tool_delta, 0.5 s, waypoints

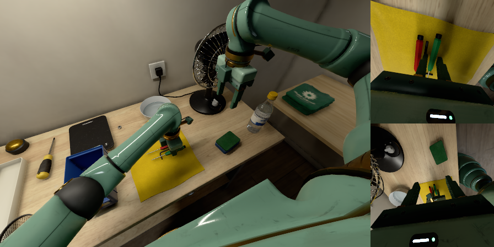R 136 304 366, 0 100 0, 42 0 -91, 65. L -53 534 302, -1 100 0, 42 0 -91, 23. Base. Head -25 50. Camera 555, 0 77 64, 100 0 0

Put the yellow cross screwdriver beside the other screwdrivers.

R500500500 L491500450500501496505 B500500500
